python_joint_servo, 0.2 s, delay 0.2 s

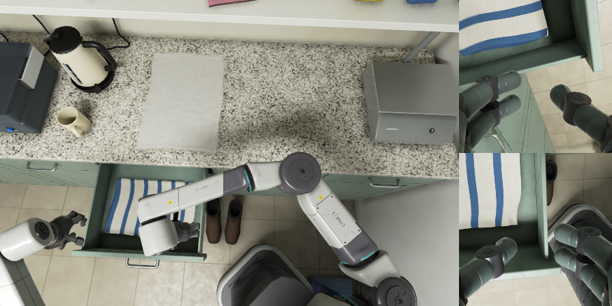R joints 104 13 -91 80 -88 99 21, 518 16 994, 0 -15 -99, -70 -70 10, 32, tips 0 -25 145, 12 24 147, -12 24 147. L joints 91 29 -60 48 -116 96 129, 755 281 1000, 15 2 -99, -42 91 -5, 24, tips 0 21 145, 12 -20 146, -12 -20 146. Torso joints 228. Camera 414 -78 1854, 22 -21 -95, -67 -74 1
right.servo_j([1.819, 0.232, -1.591, 1.399, -1.543, 1.725, 0.372])
right.gripper.move(0.032)
right.move_thumb(0.000, -0.025, 0.145)
right.move_index(0.012, 0.024, 0.147)
right.move_middle(-0.012, 0.024, 0.147)
left.servo_j([1.582, 0.506, -1.055, 0.830, -2.025, 1.668, 2.244])
left.gripper.move(0.024)
left.move_thumb(0.000, 0.021, 0.145)
left.move_index(0.012, -0.020, 0.146)
left.move_middle(-0.012, -0.020, 0.146)
torso.move(0.228)

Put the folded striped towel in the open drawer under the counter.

finish()
